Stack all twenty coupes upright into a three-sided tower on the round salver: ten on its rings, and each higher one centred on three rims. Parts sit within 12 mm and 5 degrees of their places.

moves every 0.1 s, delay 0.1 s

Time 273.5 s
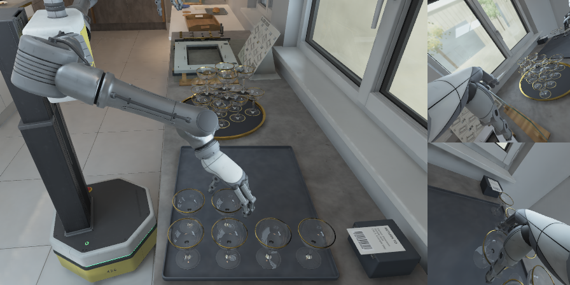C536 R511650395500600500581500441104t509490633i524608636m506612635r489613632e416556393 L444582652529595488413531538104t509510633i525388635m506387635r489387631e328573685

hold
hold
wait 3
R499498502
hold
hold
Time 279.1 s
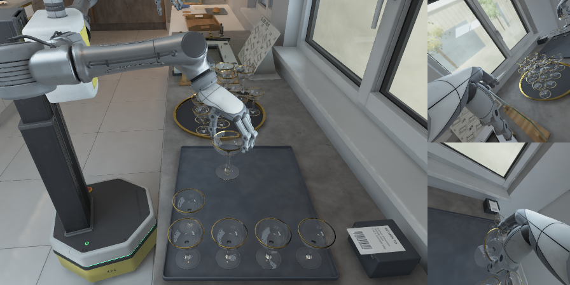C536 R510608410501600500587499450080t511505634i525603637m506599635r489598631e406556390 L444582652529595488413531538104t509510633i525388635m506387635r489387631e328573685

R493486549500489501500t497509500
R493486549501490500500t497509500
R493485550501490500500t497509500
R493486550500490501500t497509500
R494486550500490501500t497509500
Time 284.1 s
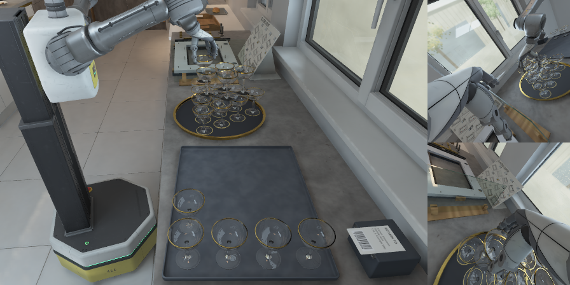C536 R487619583500600499574501567080t511504634i525602637m507598635r490598631e475540483 L444582652529595487413531538104t509510633i525388635m506387635r489387631e327573685

Rt496510500
Rt496510500
Rt496510500
R500499498t496510500
Rt496510500
Rt496510500
R499499498t496510500
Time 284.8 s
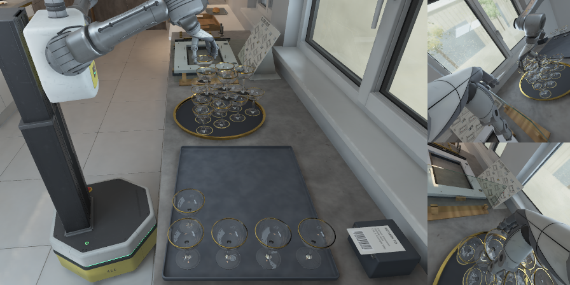C536 R488619583500600499574501568080t511504634i525602637m507598635r490598631e475541483 L444582652529595487413531538104t509510633i525388635m506387635r489387631e327573685

Rt496510500
Rt496510500
R499500497501501499500t496510500
R500501496t496510500
R501501495502501500500t496510500
R501502494t496510500
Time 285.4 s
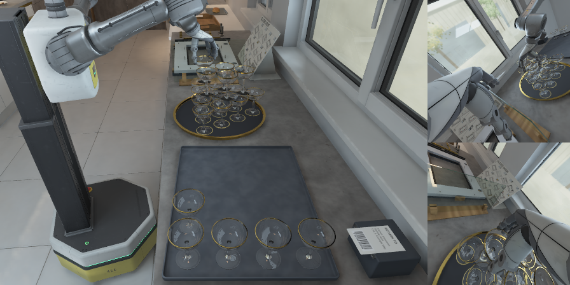C536 R488620582500600500574500567080t511504634i525602637m507598635r490598631e475541482 L444582652529595487413531538104t509510633i525388635m506387635r489387631e327573685

R501503494501500500500t496510500
R501503495t496510500
R500503497501500500500t496510500
R500502498t496510500m499492499
R500502498t496510500
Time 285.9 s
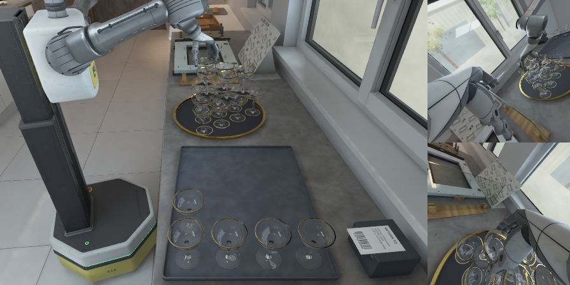C536 R488621581500600502575499567080t511504634i525602637m507598635r490598631e476542480 L444582652529595487413531538104t509510633i525388635m506387635r489387631e327573685

R500501498t496510500
R499501498t496510500
R498500499t496510500
R498501499t496510500
R499501499t496510500
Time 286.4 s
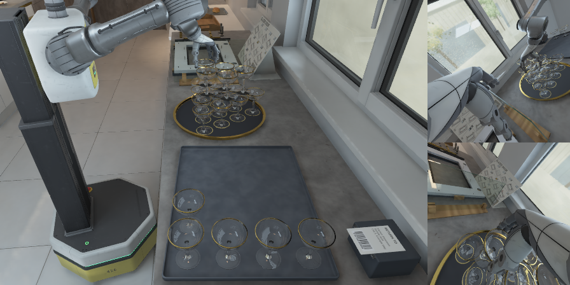C536 R489623580500600502575499567080t511504634i525602637m506598635r490598631e476543480 L444582652529595487413531538104t509510633i525388635m506387635r489387631e327573685

Rt496510500
R500500499t496510500
R499501499t496510500
Rt496510500
R499499498t496510500
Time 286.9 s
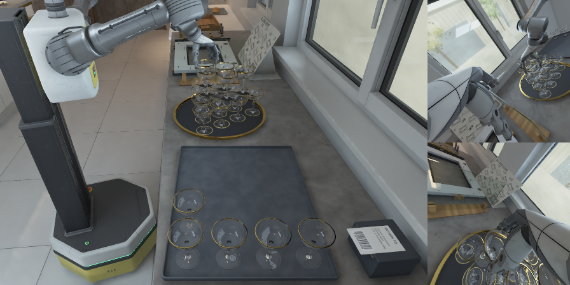C536 R489624581500600502575498567080t511504634i525602637m506598635r490598631e477543480 L444582652529595487413531538104t509510633i525388635m506387635r489387631e327573685

Rt496510500
Rt496510500m501492500
Rt496510500
Rt496510500
Rt496510500
Rt497508500m500494500
Rt499503500m500498500r500499500
Rt500499500m500501500r500501500
Ri500501500
Rt500499500i500502500m500501500r500501500
Rt500499500i500502500m500501500r500501500
Rt500497500i500502500m500503500r500503500
Rt499492500i500503499m500508500r500509500
Rt498489500i500505499m500511500r499512500
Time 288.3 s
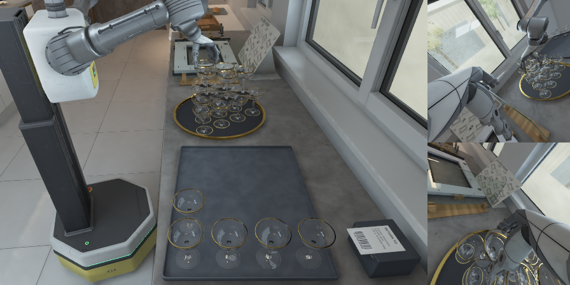C536 R489624580500600502575499567085t511502634i525605637m507601635r490600631e477543480 L444582652529595487413531538104t509510633i525388635m506387635r489387631e327573685

Rt499491499i500505498r499510500
Ri500507498m499504500
hold
hold
R499498498
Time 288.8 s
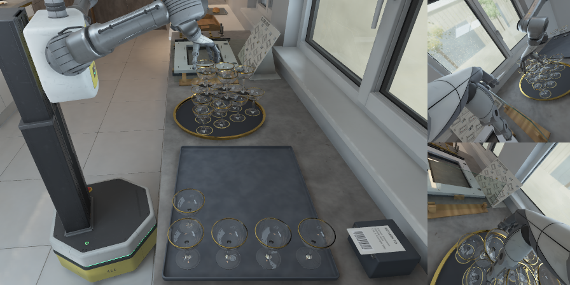C536 R489624580500600502575499567104t509490633i525610636m506612636r489613631e477543480 L444582652529595487413531538104t509510633i525388635m506387635r489387631e327573685

R499496498
R500494498
R500492499
R499489499
R499487499499500500500
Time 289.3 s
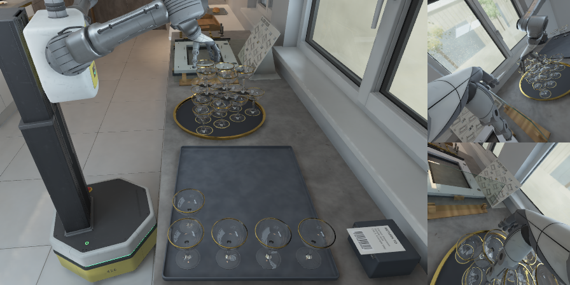C536 R489622580500600502575499567104t509490633i525612635m506612636r489613631e476542479 L444582652529595487413531538104t509510633i525388635m506387635r489387631e327573685

R499485499
R499484499499500500500
R499486498
R500489498
R500492499
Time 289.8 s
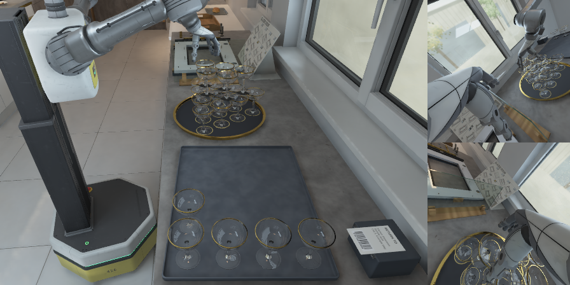C536 R489615580500600501575499567104t509490633i525612635m506612636r489613631e475539479 L444582652529595487413531538104t509510633i525388635m506387635r489387631e327573685

R500494500499500500500
hold
R499498499
hold
hold
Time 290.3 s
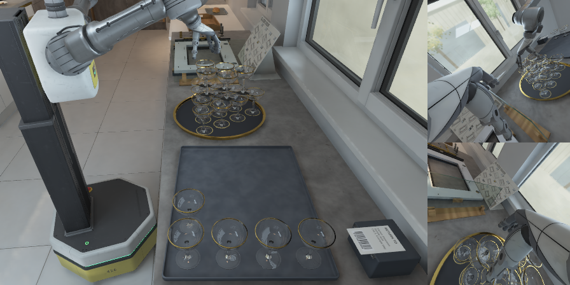C536 R489612581500600500575500567104t509490633i525612635m506612636r489613631e474538479 L444582652529595487413531538104t509510633i525388635m506387635r489387631e327573685

R499499496
R499498492501501500500
R499497485501503500500
R499496477500504500500
R498495470500506500500
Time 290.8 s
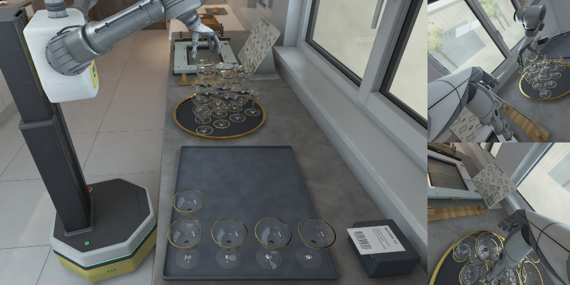C536 R489612577500600501576500565104t509490633i525612635m506612636r489613631e474538476 L444582652529595487413531538104t509510633i525388635m506387635r489387631e327573685

R499494464500507500500
R500495457500508500500e491492468
R501497452499510500500
R500499447499511500500
R499500445499511501500
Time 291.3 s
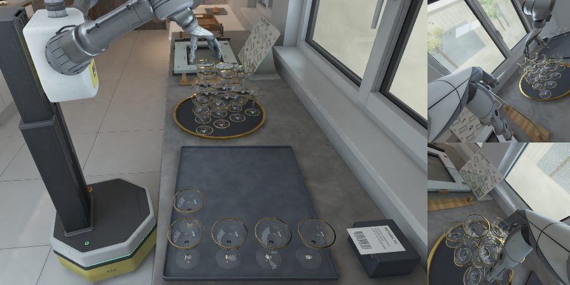C536 R489610556501600501585499553104t509490633i525612635m506612636r489613631e470534460 L444582652529595487413531538104t509510633i525388635m506387635r489387631e327573685

R498500445499510501500
R496501446499510501500
R496502447499511500500e478502460
R497503447499511500500
R498504447499511500500
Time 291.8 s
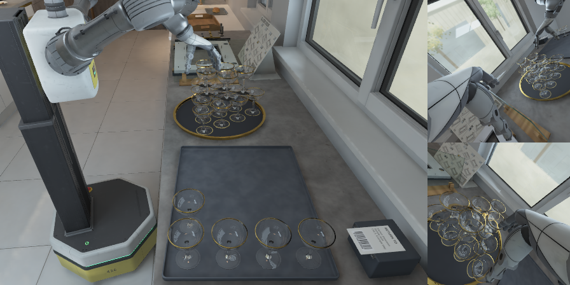C536 R488611528501600501593499536104t509490633i525612635m506612636r489613631e460535437 L444582652529595487413531538104t509510633i525388635m506387635r489387631e327573685

R499507447499511501500
R499509448499511501500
R499508448499511500500e471511464
R499507448500510500500
R499507448500510500500
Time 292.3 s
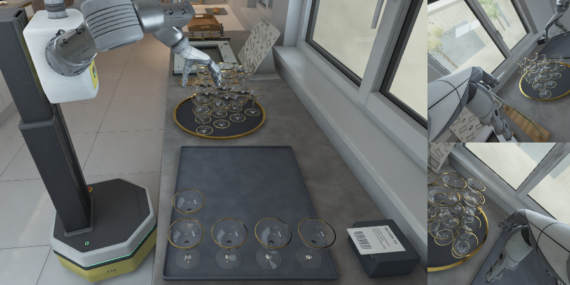C536 R487614501500600501599499517104t509490633i525612635m506612636r489613631e445541416 L444582652529595487413531538104t509510633i525388635m506387635r489387631e328573685

R498508449499511501500
R496508449499511501500
R496508450499511500500
R496508450499510500500
R497506450500510500500
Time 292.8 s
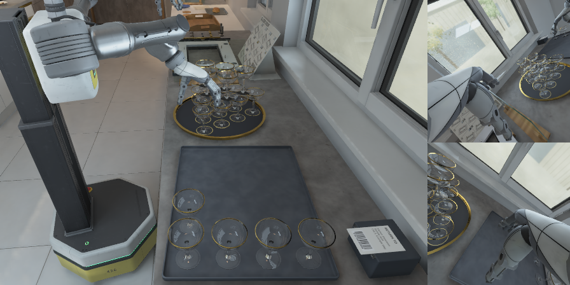C536 R486619475500600501600500498104t509490633i525612635m506612636r489613631e425549399 L444582652529595487413531538104t509510633i525388635m506387635r489387631e328573685

R497505449500511500500
R497505449499511500500
R497505448499511500500e463514488
R498505449499511500500
R498506449500511500500
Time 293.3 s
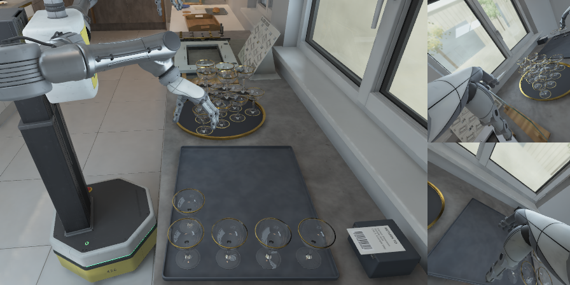C536 R485622448500600501598500479104t509490633i525612635m506612636r489613631e403557390 L444582652529595487413531538104t509510633i525388635m506387635r489387631e328573685

R497507448500510500500e468512495
R497506448499510500500
R499505450499510500500
R501505451499510500500e482506499
R501506454500510500500
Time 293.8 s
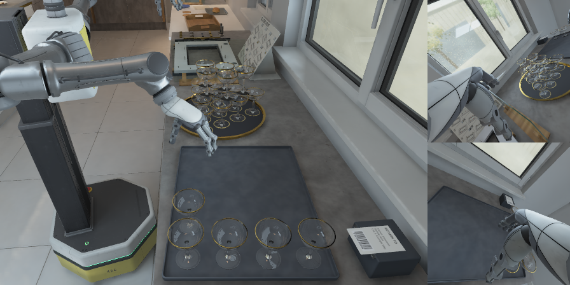C536 R484625422499600501592501461104t509490633i525612635m506612636r489613631e387562387 L444582652529595487413531538104t509510633i525388635m506387635r489387631e328573685

R499509457500509500500
R499512461499508499500e492502500
R500514466499507499500
R499518472499506499500
R498522478499505500500e501502500
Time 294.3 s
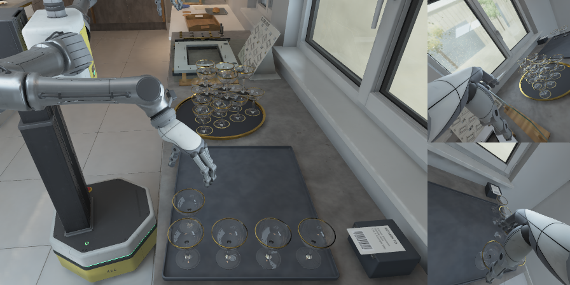C536 R485632401500600501585501448104t509490633i525612635m506612636r489613631e381564387 L444582652529595487413531538104t509510633i525388635m506387635r489387631e328573685

R498524486500503500500
R499524491500502500500
R500522497
R500520501
R499516502
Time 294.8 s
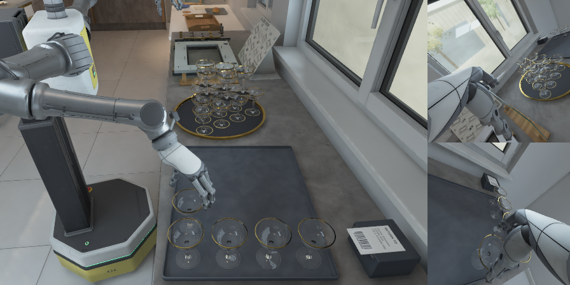C536 R485644396499600501583501444104t509490633i525612635m506612636r489613631e384564387 L444582652529595488413531538104t509510633i525388635m506387635r489387631e328573685

R498514501
R497511500
R498509500e507494501
R498506499
R499503499
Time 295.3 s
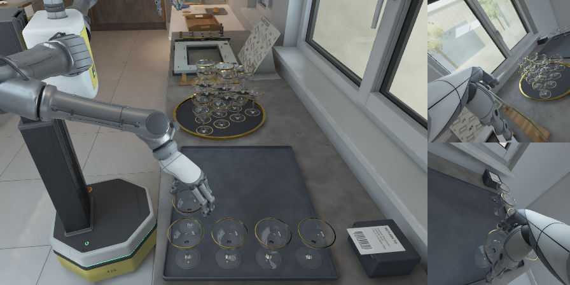C536 R484651396499600501583501444104t509490633i525612635m506612636r489613631e388562387 L444582652529595488413531538104t509510633i525388635m506387635r489387631e328573685

R499501499
hold
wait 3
R499499501
R499499502
hold
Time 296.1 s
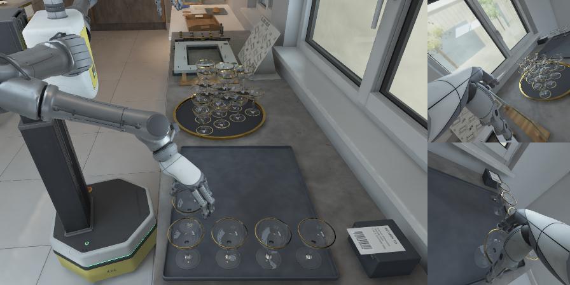C536 R484652396499600501583501444104t509490633i525612635m506612636r489613631e388562387 L444582652529595487413531538104t509510633i525388635m506387635r489387631e328573685

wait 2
Rt501506501i500497501m500497500r500496500
Rt501508501i500496501m500495500r500495500
Ri500496500r500495500
Rt501504500m500496500r500495500
Rt501504500i500497500m500496500r500495500
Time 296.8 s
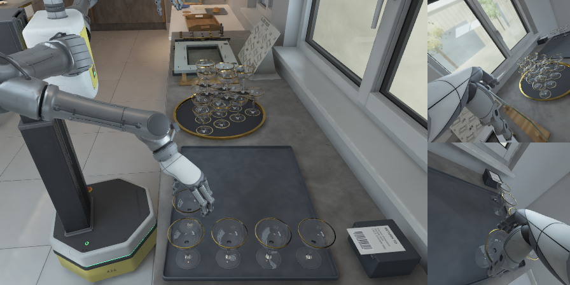C536 R484652396499600501583501444093t510498634i525607636m506608636r489608631e388562387 L444582652529595487413531538104t509510633i525388635m506387635r489387631e328573685

Rt501504500i500496500m500496500r500495500
Rt501504500i500496500m500496500r500495500
Rt501504500i500497500m500496500r500495500
Rt501504500i500496500m500495500r500495500
Rt501504500m500495500r500495500
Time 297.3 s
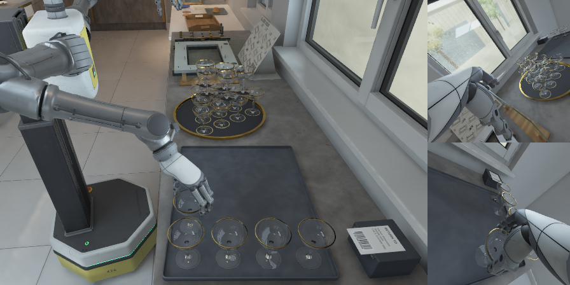C536 R484652396499600501583501444081t511504634i524602636m506601636r489599631e388562387 L444582652529595487413531538104t509510633i525388635m506387635r489387631e328573685

Rt500499500i500497500m500495500r500495500
Rt500499500i500496500m500501500r499500500
Rr500501500
Ri500497500
Ri500496500
hold
Ri500496500
Rt500504501i501500500m500499500
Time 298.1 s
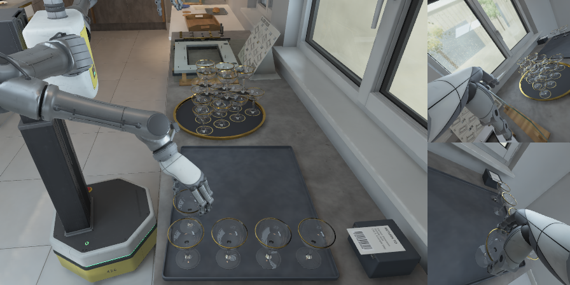C536 R484652396499600501583501444078t511503634i525593636m506600636r489597631e388562387 L444582652529595487413531538104t509510633i525388635m506387635r489387631e328573685

Rt500509501i500498500m500498500r500499500
Rt501514500i500496500m500497500r500498500
Rt500512500i499494500m500497500
R499498500t500510500i499493500m500496500
R499495500t500509500i499492500r500497500
R498491501t500509500
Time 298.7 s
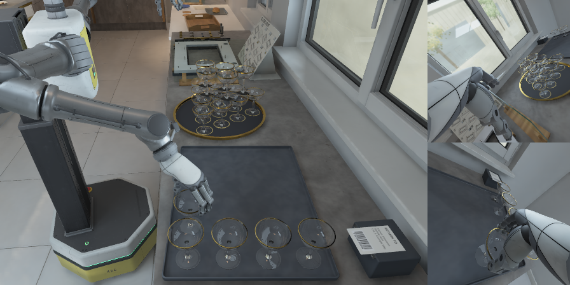C536 R484652396499600501583501444074t511507634i525594636m506600636r489597631e388562387 L444582652529595488413531538104t509510633i525388635m506387635r489387631e328573685

R498486501t500510500
R498481501t500510500i499493500
R499477501t500510500
R499471501t499510500e490502500
R499466501t499510500
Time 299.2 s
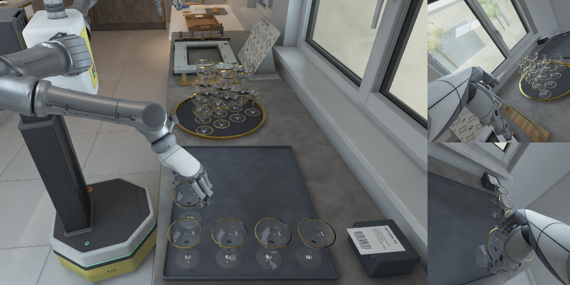C536 R484644396500600501583501444074t511506634i525593636m506599636r489597631e385561388 L444582652529595488413531538104t509510633i525388635m506387635r489387631e328573685

R499461502t499510500
R499457504t499510500e491501500
R499455510t499510500
R499455518t499510500i500494500
R500461528t499510500
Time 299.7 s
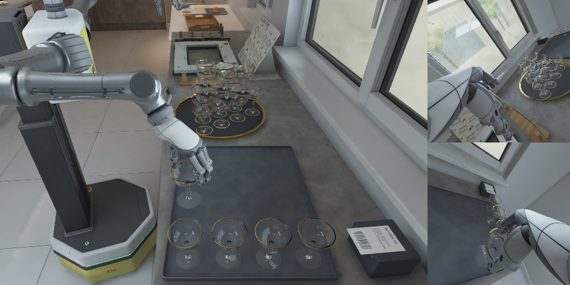C536 R484624398500600501583500444074t511506634i525593636m506599636r489597631e379562388 L444582652529595488413531538104t509510633i525388635m506387635r489387631e328573685

R502470538t499510500e517496499
R503481546t499510500
R503491550500499500500t499510500
R501498552t499510500e532492503
R500498551t499510500
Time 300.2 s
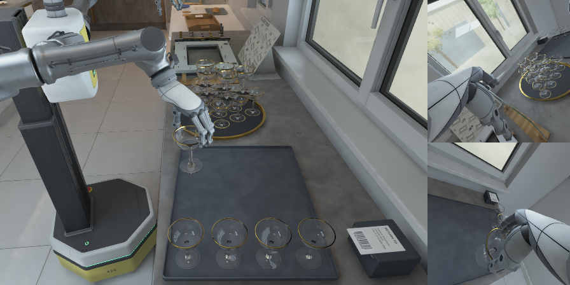C536 R485611418500600500583500445074t511506634i525593636m506599636r489597631e388558388 L444582652529595488413531538104t509510633i525388635m506387635r489387631e328573685

R501498551t499510500
R502498552t499510500
R503499552t498510500
R503500551t498510500
R502500551500499500500t498510500
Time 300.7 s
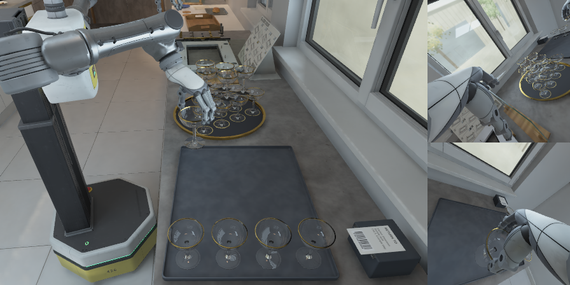C536 R486611445500600500583500445073t511506634i525593636m506599636r489597631e409553392 L444582652529595488413531538104t509510633i525388635m506387635r489387631e328573685

R502499552t498510500i499494500
R502498553t498510500m501497500e554485531
R501497553t498510500
R501496552t498510500
R501497551t498510500
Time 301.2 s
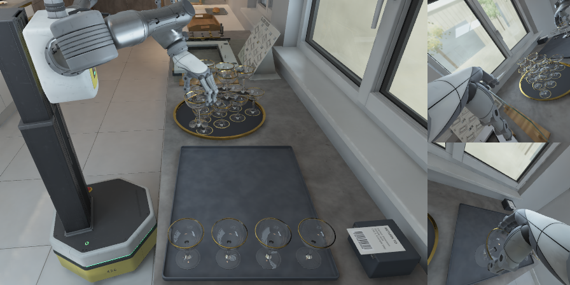C536 R488611473500600500584500445073t511506634i525593636m507599636r489597631e436546406 L444582652529595488413531538104t509510633i525388635m506387635r489387631e328573685

R502498551500499500500t498510500e544488545
R502498549t498510500
R502498546t498510500
R501498542t498510500
R502499539t498510500r501497500
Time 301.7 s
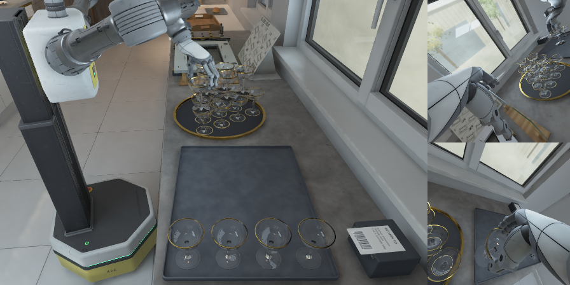C536 R490610499500600499584500446073t511506634i525593636m507599636r489597631e458541429 L444582652529595487413531538104t509510633i525388635m506387635r489387631e327573685

R502501537t498510500
R502504535t498510500e518499537
R503506531t498510500
R504506527t498510500
R505506524t498510500
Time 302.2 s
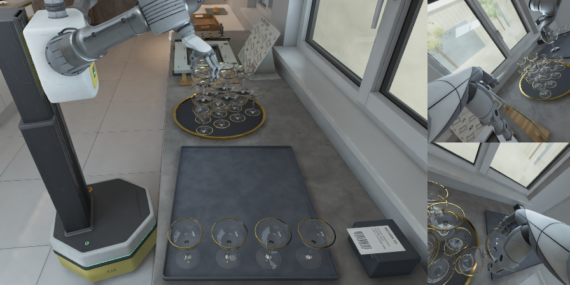C536 R491611518500600499584500446073t511506634i525593636m507599636r489597631e469540449 L444582652529595487413531538104t509510633i525388635m506387635r489387631e327573685

R505507521t498510500
R505508517t498510500
R505508514t498510500
R504508511500499500500t498510500
R504508509t498510500
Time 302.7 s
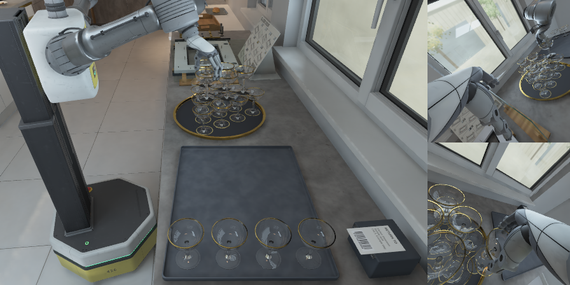C536 R494616530500600499584500446073t511506634i525593636m507599636r489597631e474543460 L444582652529595487413531538104t509510633i525388635m506387635r489387631e327573685

R503507506t498510500
R502505503t498510500
R500502501t498510500
R500501500t498510500
Rt498510500
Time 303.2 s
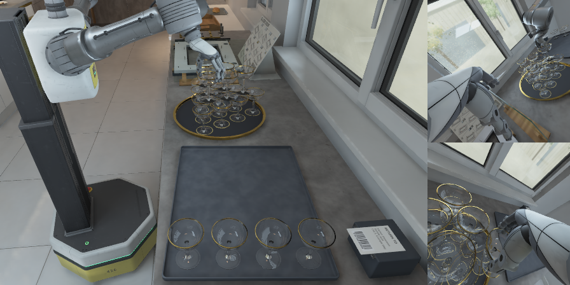C536 R496619533500600499585500447073t511506634i525593636m507599636r489597631e475545464 L444582652529595487413531538104t509510633i525388635m506387635r489387631e327573685

Rt498510500
Rt498510500
Rt498510500
Rt498510500
Rt498510500
R499499497t498510500
Rt498510500
Rt498510500
Rt498510500
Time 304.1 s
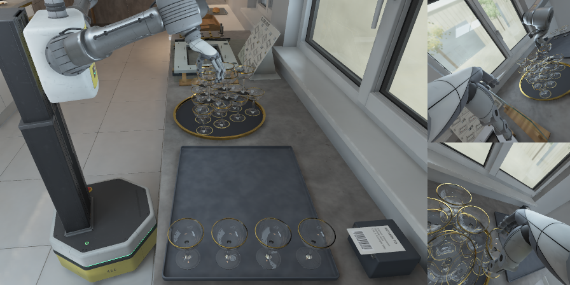C536 R496620533500600499585500447073t511506634i525593636m507599636r489597631e475545464 L444582652529595487413531538104t509510633i525388635m506387635r489387631e327573685

Rt498510500
Rt498510500
R499500499501500500500t498510500
R499501500t498510500
R498503501t498510500
R498504502t498510500
R499505501t498510500
R499504500t498510500
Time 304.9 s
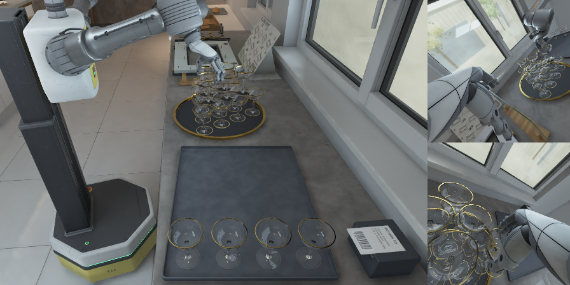C536 R496621534500600500585500447073t511506634i525593636m507599636r489597631e476546465 L444582652529595487413531538104t509510633i525388635m506387635r489387631e327573685

R499504500t498510500
R499503500t498510500
R500502500t498510500
R499502499t498510500
Rt498510500m499497500
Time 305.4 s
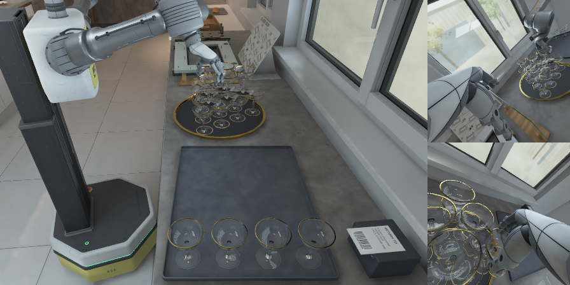C536 R496623535500600500585500447073t511506634i525593636m507599636r489597631e477547466 L444582652529595487413531538104t509510633i525388635m506387635r489387631e327573685

R499501498t498510500
R499501498t498510500
R499501498t498510500
R499501499t498510500
Rt498510500
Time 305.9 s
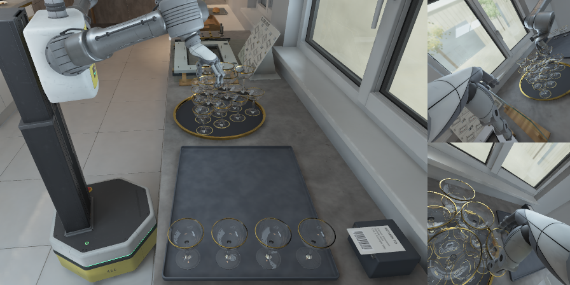C536 R496625534500600500585500447073t511506634i525593636m506599636r489596631e477548466 L444582652529595487413531538104t509510633i525388635m506387635r489387631e327573685

R499499499t498510500
Rt498510500
Rt497510500
Rt497510500
Rt497510500
Rt497510500
Rt498508500i499495500m501498500r500498500
R500499499t499503500i500498500m500499500r500499500
Rt500499500i500501500m500501500r500501500
hold
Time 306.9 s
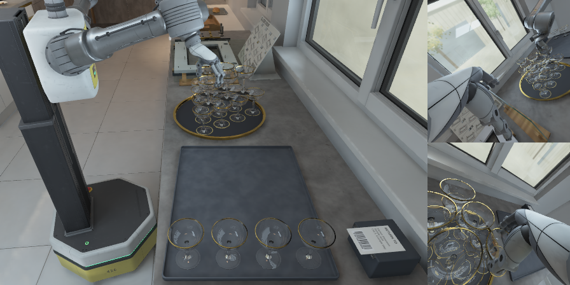C536 R496625535500600500585500447075t511505634i525593636m506599636r489597631e477548466 L444582652529595487413531538104t509510633i525388635m506387635r489387631e327573685

Ri500501500m500501500r500501500
Rt500499500i500501500m500501500r500501500
Rt500498500i500503500m500503500r500503500
Rt499493500i500508500m500506500r500507500
Rt499491500i500511500m500509500r500509500
Rt498490500i500510501m500509500r500510500
Rt499493499i500507500r500508500
Ri500505499
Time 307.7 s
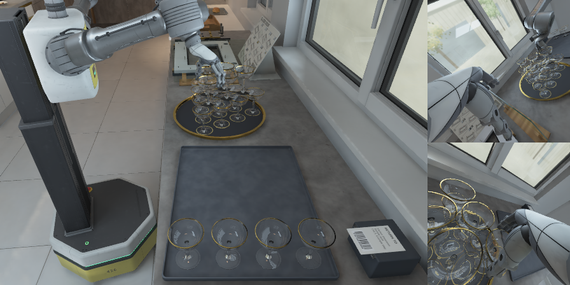C536 R496624535500600500585500447099t509493634i525607636m506610636r489608631e477548466 L444582652529595487413531538104t509510633i525388635m506387635r489387631e327573685

Ri500504499
R499498499
R499497499
R499495499
R499493499
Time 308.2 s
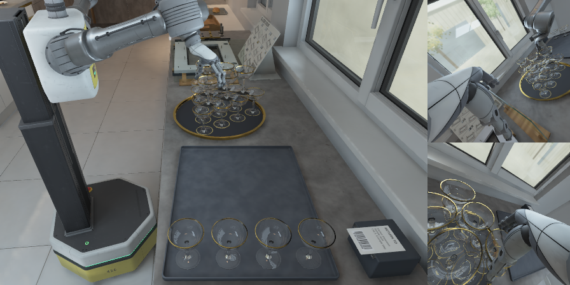C536 R496624535500600500585500447104t509490633i525613635m506612636r489613631e477548466 L444582652529595487413531538104t509510633i525388635m506387635r489387631e327573685

R499490498
R499488498
R500485498
R500484499
R500484499
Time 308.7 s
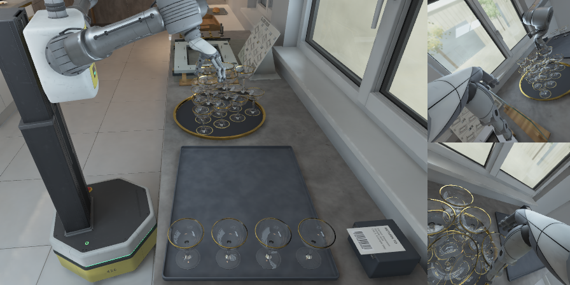C536 R496618535500600500585500447104t509490633i525613635m506612636r489613631e476545465 L444582652529595487413531538104t509510633i525388635m506387635r489387631e327573685

R499486499
R499490499
R499495499
R499498498
hold
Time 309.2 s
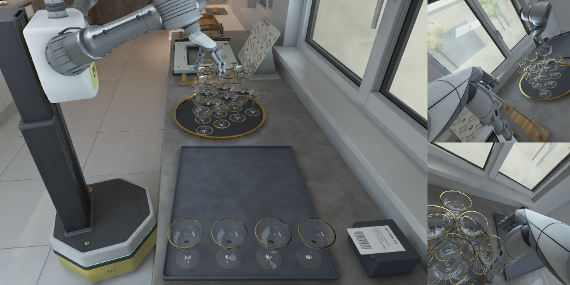C536 R496613535500600500585500447104t509490633i525613635m506612636r489613631e474542464 L444582652529595487413531538104t509510633i525388635m506387635r489387631e327573685

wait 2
B499497500
B497486500
B494470500
B492456500
B490449500
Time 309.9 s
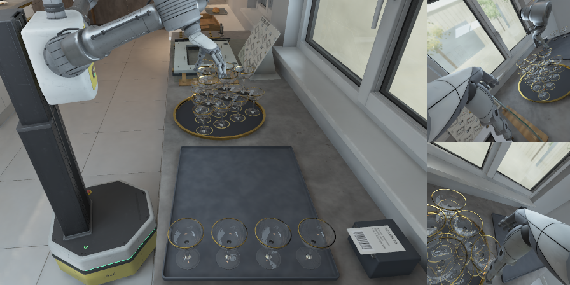C536 R496613528500600499585500447104t509490633i525613635m506612636r489613631e475542458 L445583646529595487413532538104t509510633i525388635m506387635r489387631e328573679

B490450500
B492458500
B495472500
hold
hold
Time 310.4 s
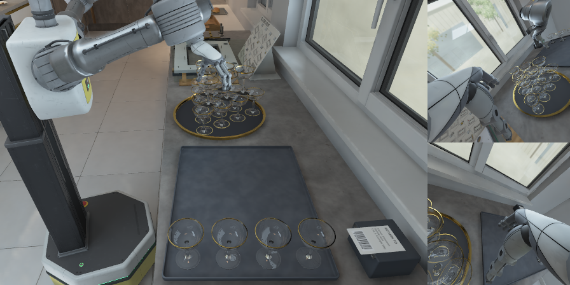C536 R500613504500600501585501447104t509490633i525613635m506612636r489613631e478542436 L448582622529595488413531538104t509510633i525388635m506387635r489387631e331573657

R498499504500500499500
hold
R499499495
hold
hold
